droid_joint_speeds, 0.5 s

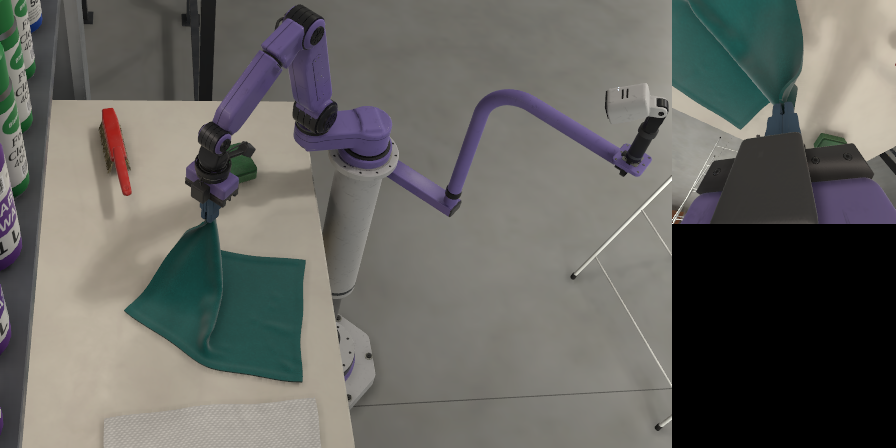R joints 39 -38 12 111 0 56 -3, 433 -87 156, 1 -1 -100, 5 -100 1, 4. Camera 1342 688 1597, -57 -30 -77, -60 79 13

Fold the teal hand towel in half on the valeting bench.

[-0.21, -0.27, -0.10, 0.65, 0.00, -0.55, 0.28, 1.00]
